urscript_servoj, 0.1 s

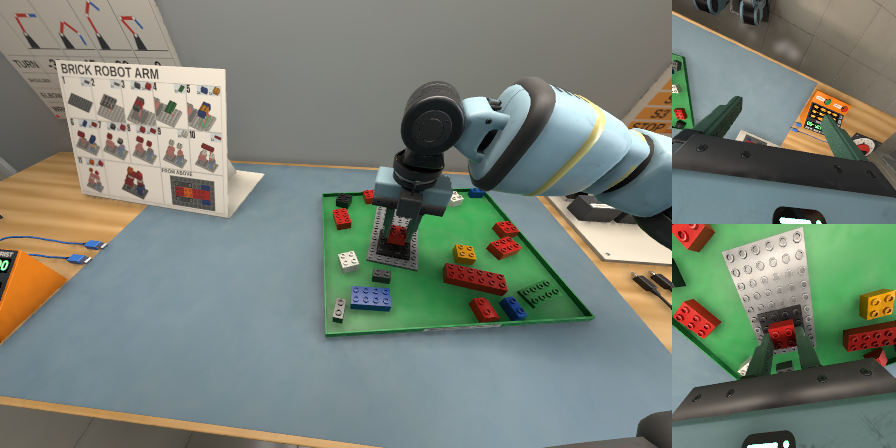R joints 129 36 -83 103 94 -98 -92, 522 -151 49, 0 0 -100, -34 -94 0, 30. L joints 50 136 21 109 -35 101 -151, 333 350 319, 0 0 -100, 0 100 0, 110. Torso joints 243. Base. Head -5 45. Camera 244 -7 363, 70 -6 -71, -9 -100 0
servoj([2.2559, 0.6245, -1.4478, 1.8035, 1.6361, -1.7031, -1.6048]) # right
rq_move(184) # right
servoj([0.8676, 2.3708, 0.3602, 1.9061, -0.6037, 1.7643, -2.6432]) # left
rq_move(0) # left
set_torso([0.243])
set_base([0.000, 0.000, 0.0000])
set_head([-0.0911, 0.7897])

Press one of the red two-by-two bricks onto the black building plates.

servoj([2.2554, 0.6244, -1.4479, 1.8039, 1.6358, -1.7027, -1.6037]) # right
rq_move(255) # right
set_base([0.000, 0.000, 0.0002])
